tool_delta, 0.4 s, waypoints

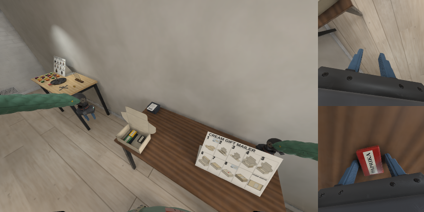R 805 896 369, -1 100 0, -2 0 -100, 67. L -574 675 600, 0 100 0, -94 0 -34, 39. Base. Head 0 41. Camera 908, 0 67 75, 100 0 0

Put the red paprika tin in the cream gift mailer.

R500500500500501500488 L500500500500500500500 B500500500
